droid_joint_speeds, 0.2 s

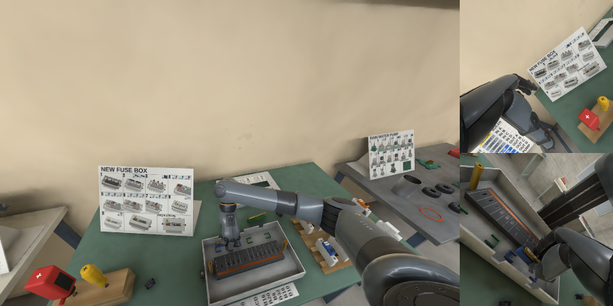R joints 46 41 -59 96 98 -98 -125, 431 -94 894, 0 21 -98, -100 0 0, 7, tips 18 34 122, 25 58 124, 6 57 124, -14 43 56. L joints -21 73 49 122 91 -84 2, 430 466 1223, 0 0 -100, -97 26 0, 96, tips 17 13 122, 29 -106 123, 6 -107 125, -18 -107 121. Torso joints 754. Base. Head -14 34. Camera 136 -22 1527, 80 -20 -56, -25 -97 0

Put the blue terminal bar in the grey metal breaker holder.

[-0.04, -0.05, -0.05, -0.11, -0.07, 0.04, -0.09, 1.00, -0.006, -0.001, 0.001, 0.000, -0.009, -0.009, 0.000, 0.000, 0.000, 0.000, 0.000, 0.000, 0.00, 0.00, 0.00, 0.00, 0.00, 0.00, 0.00, 0.00, 0.000, 0.000, 0.000, 0.000, 0.000, 0.000, 0.000, 0.000, 0.000, 0.000, 0.000, 0.000, 0.000, 0.000, 0.000, 0.00, 0.00, 0.00]
